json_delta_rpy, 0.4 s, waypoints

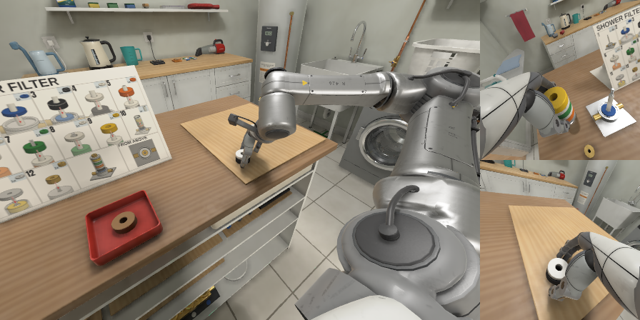R 511 -335 908, 23 24 -94, 72 -69 0, 64, tips 12 11 134, 25 90 136, 7 91 135, -11 43 71. L 562 511 1081, 0 -28 -96, -100 0 0, 39, tips 14 -21 134, 26 -77 135, 7 -77 136, -11 -47 60. Head -35 38. Camera 124 -49 1267, 64 -45 -62, -57 -82 0

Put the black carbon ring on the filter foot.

{"right": {"position": {"x": -1.0, "y": -0.4, "z": -0.8}, "rotation": {"roll": -0.1, "pitch": 0.1, "yaw": -0.8}, "grip": 0.53, "thumb": {"thumb_x": 1.0, "thumb_y": 5.1, "thumb_z": 0.0}, "index": {"index_x": 0.0, "index_y": -4.0, "index_z": 0.0}, "middle": {"middle_x": 0.1, "middle_y": -5.1, "middle_z": 0.0}, "ring": {"ring_x": 0.0, "ring_y": 0.0, "ring_z": 0.1}}, "left": {"position": {"x": 0.0, "y": -0.2, "z": 0.4}, "grip": 0.24, "thumb": {"thumb_x": -1.0, "thumb_y": -21.1, "thumb_z": -5.0}, "index": {"index_x": -1.3, "index_y": 10.4, "index_z": -2.0}, "middle": {"middle_x": 0.0, "middle_y": 10.0, "middle_z": -3.0}, "ring": {"ring_x": 0.0, "ring_y": 0.6, "ring_z": 0.1}}}
